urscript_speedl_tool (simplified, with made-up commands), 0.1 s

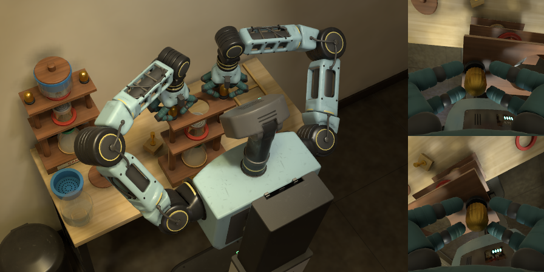R 131 1333 1045, 0 100 0, 100 0 4, 27, tips 19 -21 109, 19 22 109, -19 22 109, -19 -21 109. L -17 1332 964, 0 100 0, 82 0 57, 27, tips 19 22 110, 19 -21 109, -19 -21 109, -19 21 109. Camera 1671, 5 83 56, 100 -6 0

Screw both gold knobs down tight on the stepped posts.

right: speedl(in_tool([0.000, 0.000, 0.000, 0.00, 0.00, 0.00]), a=5)
right: rq_move(213)
right: set_thumb([0.000, 0.019, -0.003])
right: set_index([0.000, -0.019, -0.003])
right: set_middle([0.000, -0.019, -0.003])
right: set_ring([0.000, 0.018, -0.003])
left: speedl(in_tool([0.000, 0.000, 0.000, 0.00, 0.00, 0.00]), a=5)
left: rq_move(216)
left: set_thumb([0.000, -0.020, 0.000])
left: set_index([0.000, 0.018, 0.000])
left: set_middle([0.000, 0.018, 0.000])
left: set_ring([0.000, -0.018, 0.000])
